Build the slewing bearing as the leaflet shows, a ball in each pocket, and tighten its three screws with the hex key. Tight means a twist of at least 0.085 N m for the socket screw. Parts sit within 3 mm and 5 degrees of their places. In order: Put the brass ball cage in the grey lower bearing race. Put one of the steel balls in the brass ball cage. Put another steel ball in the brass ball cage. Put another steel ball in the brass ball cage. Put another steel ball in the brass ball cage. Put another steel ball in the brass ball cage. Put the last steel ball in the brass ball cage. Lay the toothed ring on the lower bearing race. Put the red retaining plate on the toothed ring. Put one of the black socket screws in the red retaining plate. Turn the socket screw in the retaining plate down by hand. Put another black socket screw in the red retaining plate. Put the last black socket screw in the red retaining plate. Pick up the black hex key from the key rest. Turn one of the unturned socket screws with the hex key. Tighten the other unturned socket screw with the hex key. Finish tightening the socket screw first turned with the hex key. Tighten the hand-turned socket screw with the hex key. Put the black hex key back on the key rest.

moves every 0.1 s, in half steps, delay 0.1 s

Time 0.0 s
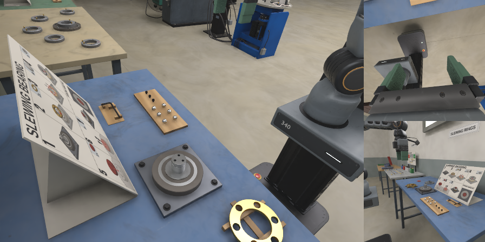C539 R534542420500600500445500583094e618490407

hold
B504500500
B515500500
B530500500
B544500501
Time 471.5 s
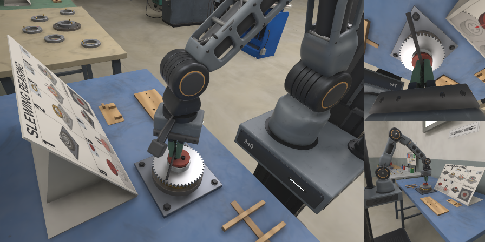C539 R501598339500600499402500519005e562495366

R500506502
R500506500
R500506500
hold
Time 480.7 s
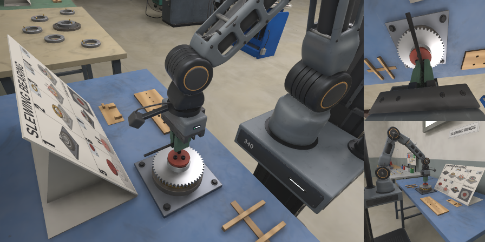C539 R503597343500600500445500583005e564494368

R500504500
hold
R500504500
R500500500
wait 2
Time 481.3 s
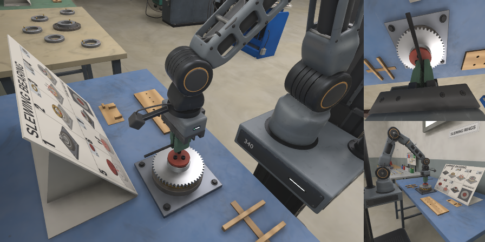C539 R503597343500600500445500583005e564494368

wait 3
R500496500
R500496498500500502500
R500494498
hold
hold
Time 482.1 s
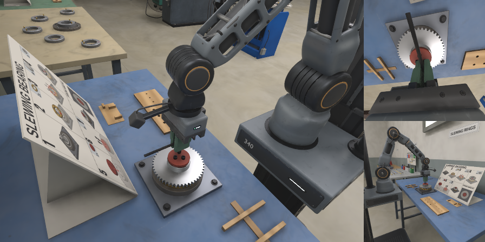C539 R503597343499600500445499583005e565494368

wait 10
R500500502
hold
hold
hold
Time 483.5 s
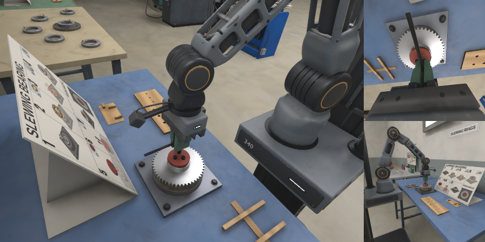C539 R503597343499600500445499583005e565494368

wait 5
R500502500
R500504500
R500506500
R500504500
R500504500
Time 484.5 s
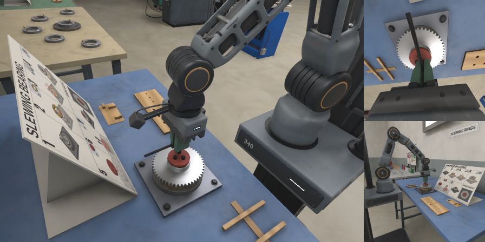C539 R503597343499600500445499583005e564494368

R500504500
R500504500
hold
R500502500
hold
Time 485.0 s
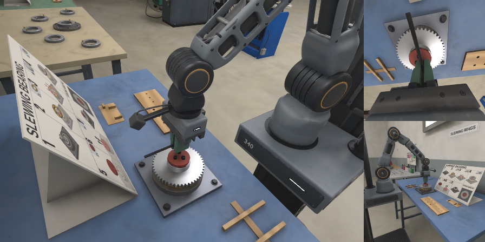C539 R503598343499600500445499583005e564494368

R500504500
hold
hold
hold
hold
R500500500
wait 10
R500502500
R500504500
hold
R500504500500504500500
R500504500500510500500
R500504500500514500500
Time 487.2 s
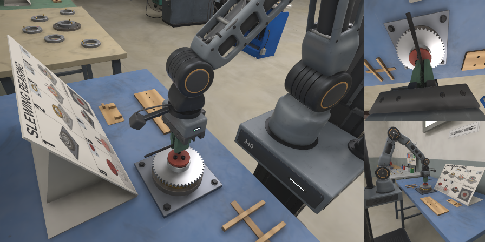C539 R503598343499600500446499584005e564494368

R500504500500516500500
R500504500500518500500
R500504500500518500500
R500504500500518500500
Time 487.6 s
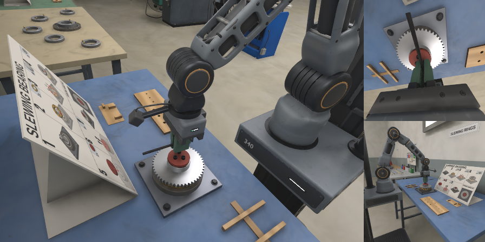C539 R503598343499600500455499590005e564494368

R500504500500516500500
R500502500500516500500
R500504500500518500500
R500504500500518500500
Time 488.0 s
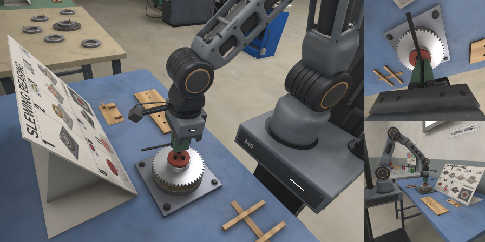C539 R503598343499600500466499594005e564494368

R500504500500516500500
R500504500500516500500
R500502500500518500500
R500504500500518500500
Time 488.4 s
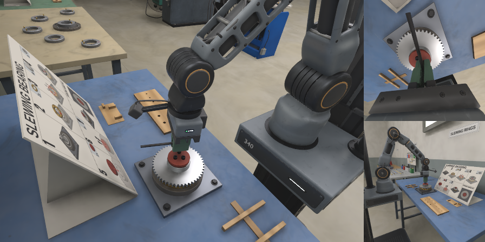C539 R503598343499600500478500598005e564494368

R500504500500516500500
R500504500500516500500
R500502500500518500500
R500504500500518500500
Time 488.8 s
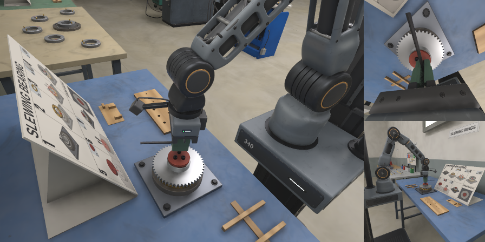C539 R503598343498600500490500600005e564494368

R500504500500516500500
R500504500500516500500
R500502500500518500500
R500504500500518500500
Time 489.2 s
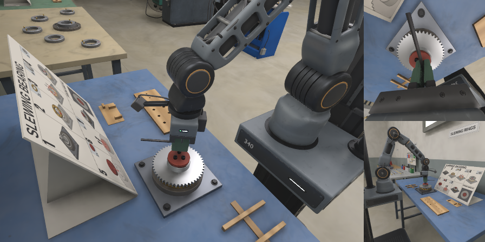C539 R503598343498600500503500600005e564494368

R500504500500516500500
R500504500500516500500
R500504500500516500500
R500502500500518500500
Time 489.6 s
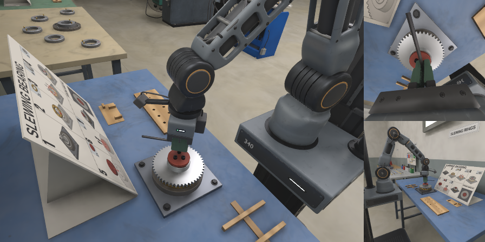C539 R503598343498600500515500599005e564494368

R500504500500518500500
R500504500500516500500
R500504500500516500500
R500502500500516498500
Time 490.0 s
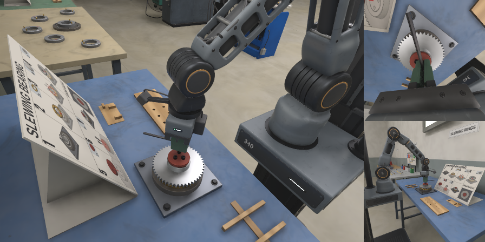C539 R503598343498600501527500596005e564494368

R500504500500518498500
R500504500500518500500
R500504500500516500500
R500502500500516500500
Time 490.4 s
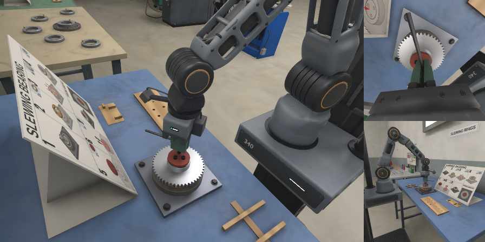C539 R503598343499600501539500592005e564494368

R500504500500518500500
R500504500500516500500
R500504500500516500500
R500502500500516500500
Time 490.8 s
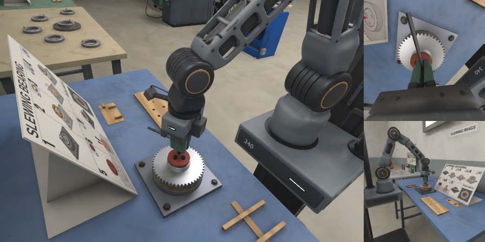C539 R503598343499600501549500587005e564494368

R500504500500518500500
R500504500500518500500
R500504500500516500500
R500502500500516500500
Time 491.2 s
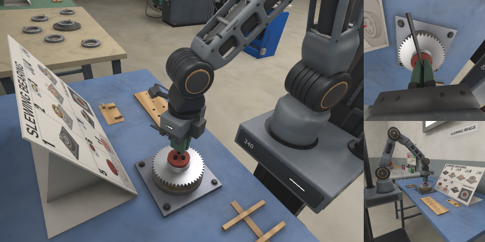C539 R503598343499600501560500580005e564494368

R500504500500516500500
R500504500500516500500
R500504500500518500500
R500502500500518500500
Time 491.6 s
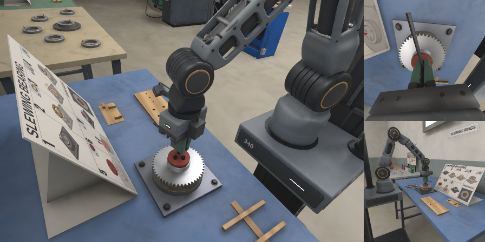C539 R503598343499600501569500573005e564494368

R500504500500516500500
R500504500500516500500
R500502500500518500500
R500504500500518500500
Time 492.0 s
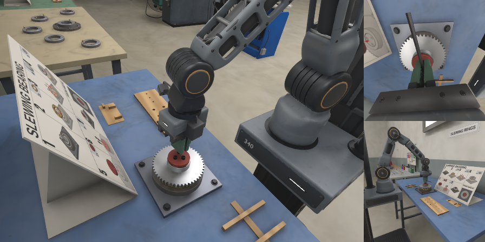C539 R503598343499600501577500564005e564494368

R500504500500516500500
R500504500500516500500
R500502500500516500500
R500504500500518500500
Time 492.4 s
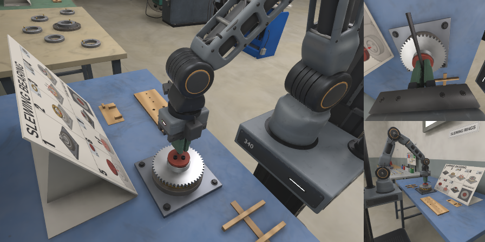C539 R503598343499600501584500554005e564494368

R500504500500518500500
R500504500500516500500
R500502500500516500500
R500502500500518500500
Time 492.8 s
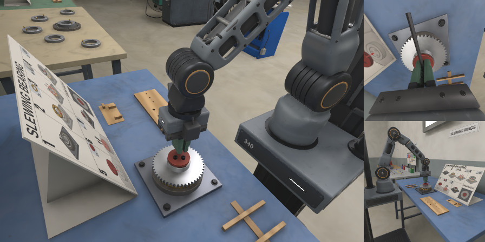C539 R503598343499600501590500543005e564494368

R500504500500518500500
R500504500500516500500
R500504500500516500500
R500504500500518500500
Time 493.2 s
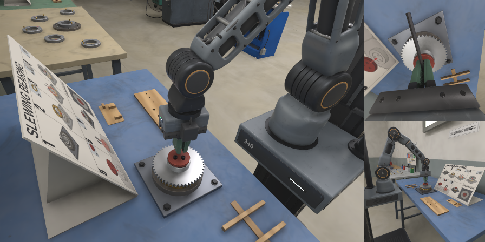C539 R503598343499600501595500532005e564494368

R500502500500518500500
R500504500500516500500
R500504500500516500500
R500504500500516500500
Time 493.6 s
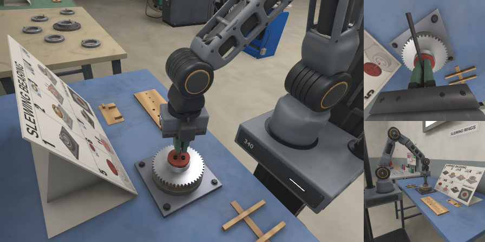C539 R503598343499600501598501520005e564494368

R500502500502518500500
R500502500502518500500
R500504500500516500500
R500504500498516500500
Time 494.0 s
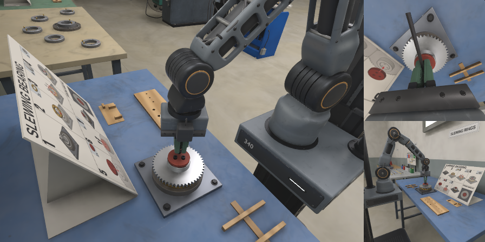C539 R503598343499600502600501507005e564494368

R500504500500518500500
R500504500500514500500
hold
hold
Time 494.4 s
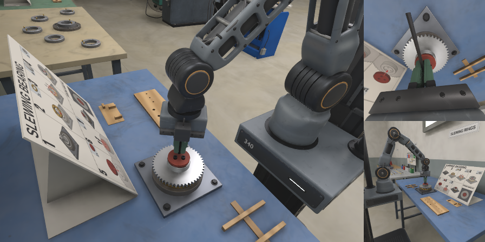C539 R503598343499600502600501496005e564494368

R500500500
R500498500
R500494500
R500492500
R500490500
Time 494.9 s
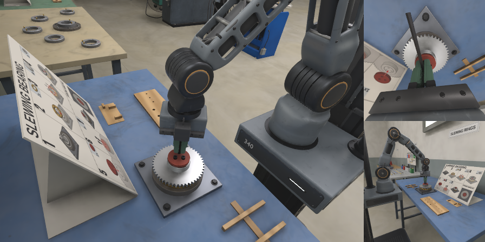C539 R503598343499600501600501496005e564494368

hold
hold
hold
R500500500500494500500
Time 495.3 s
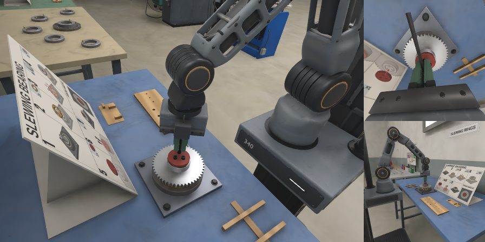C539 R503597343499600501600501496005e565494368

R500500500500464500500
R500500500500430500500
R500500500500414500500
R500500500500410498500
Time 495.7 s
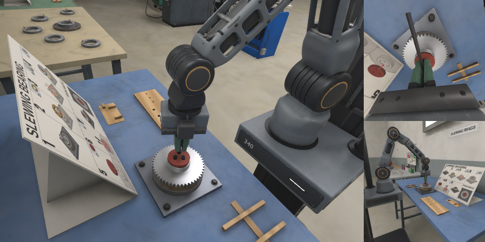C539 R503597343499600501598501521005e565494368

R500500500500410498500
R500500500500410500500
R500500500500410500500
R500500500500410500500
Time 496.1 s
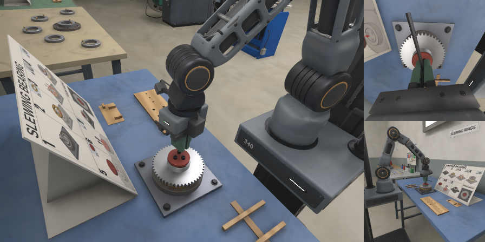C539 R503597343499600501565500576005e565494368

R498500500500410500500
R500500500500410500500
R500498500500410500500
R500500498502410500500
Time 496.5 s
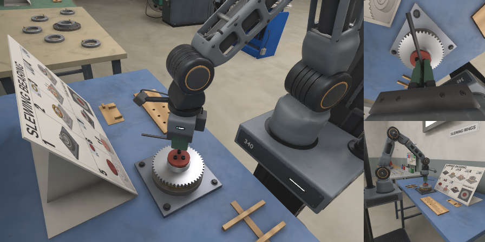C539 R503597343499600500506500600005e565494368

R498500500500410500500
R500500500500410500500
R500500500500410500500
R500500500500416500500
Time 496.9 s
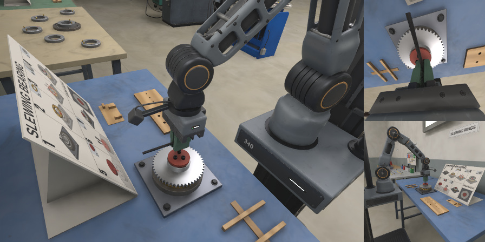C539 R503597343499600499444500583005e565494368

R500500500500446500500
hold
R500500500500496500500
hold
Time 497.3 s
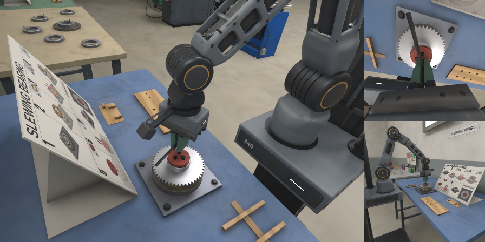C539 R503597343499600499416500554005e565494368

hold
hold
hold
R500500502
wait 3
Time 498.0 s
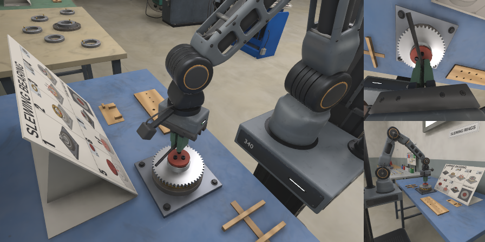C539 R503597343499600499416500554005e565494368

hold
hold
hold
hold
hold
hold
hold
R502500500
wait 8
R500502500
R500504500
R500506500
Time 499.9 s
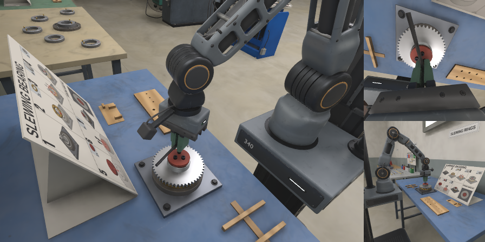C539 R503597343499600499416500554005e565494368

R500506500
hold
R500506500
hold
R500504500
hold
